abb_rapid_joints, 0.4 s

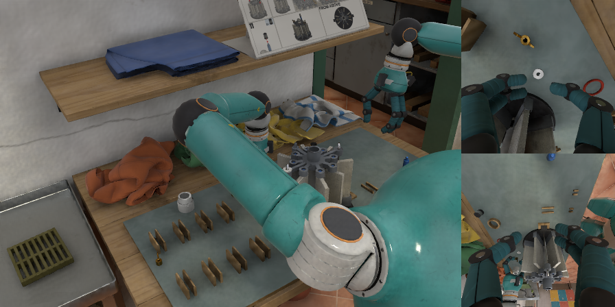R joints 102 94 -52 116 119 -90 -128, 428 -252 193, 0 26 -97, -100 0 0, 53, tips 0 -36 145, 12 35 146, -12 35 146. L joints 132 43 -106 84 -67 70 16, 553 50 52, 0 0 -100, 70 -71 0, 32, tips 0 26 130, 12 -24 131, -12 -24 131. Torso joints 379. Base. Camera -257 574 753, 74 -41 -53, -51 -86 -6
T_ROB_R: MoveAbsJ [102.2,94.4,-52.3,116.5,118.6,-89.7,-128.2], vmax, fine, tool0;
T_ROB_R: g_MoveTo 53.3;
T_ROB_R: Set_thumb [0.0,-35.6,145.3];
T_ROB_R: Set_index [11.5,35.1,146.5];
T_ROB_R: Set_middle [-11.5,34.6,146.4];
T_ROB_L: MoveAbsJ [131.8,42.8,-105.9,83.8,-67.1,69.6,15.5], vmax, fine, tool0;
T_ROB_L: g_MoveTo 32.4;
T_ROB_L: Set_thumb [0.0,25.6,129.7];
T_ROB_L: Set_index [11.5,-24.0,130.8];
T_ROB_L: Set_middle [-11.5,-23.8,130.8];
Set_torso [379.4];
Set_base [0.0,0.0,0.0];

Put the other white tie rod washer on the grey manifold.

T_ROB_R: g_MoveTo 53.6;
T_ROB_R: Set_thumb [0.0,-35.9,145.3];
T_ROB_R: Set_index [11.5,35.6,146.4];
T_ROB_R: Set_middle [-11.5,35.1,146.3];
T_ROB_L: MoveAbsJ [131.8,42.5,-106.5,83.6,-66.9,68.9,20.8], vmax, fine, tool0;
T_ROB_L: Set_thumb [0.0,25.5,129.7];
T_ROB_L: Set_index [11.5,-24.1,130.7];
T_ROB_L: Set_middle [-11.5,-23.9,130.7];
